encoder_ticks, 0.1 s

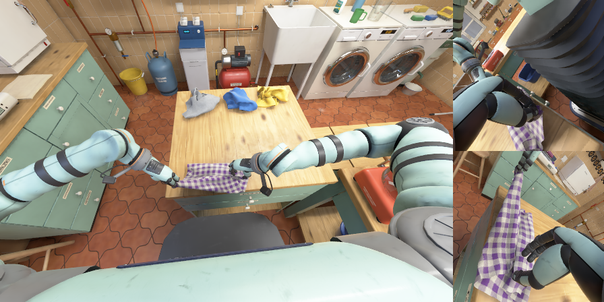R joints 59 59 -86 134 46 -57 62, 312 -80 899, -1 0 -100, 54 84 0, 25, tips 12 21 104, 18 59 105, 4 58 105. L joints 34 64 -45 126 120 -78 -34, 289 157 936, -2 -5 -100, 34 94 -5, 0, tips 15 -41 102, 16 -49 106, 4 -37 101. Torso joints 308. Base. Head -6 54. Camera 96 -7 1423, 53 -6 -85, -10 -100 1
2718,2716,1075,3575,2575,1405,2758,25,12,21,104,18,59,105,4,58,105,2432,2780,1535,3478,3410,1161,1657,0,15,-41,102,16,-49,106,4,-37,101,308,0,0,2048,1983,2666

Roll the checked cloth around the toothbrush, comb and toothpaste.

2684,2684,1110,3595,2553,1276,2905,33,12,18,104,18,60,105,4,61,105,2434,2790,1540,3478,3424,1158,1651,0,16,-57,94,17,-28,97,4,-36,101,308,0,0,2048,1983,2666
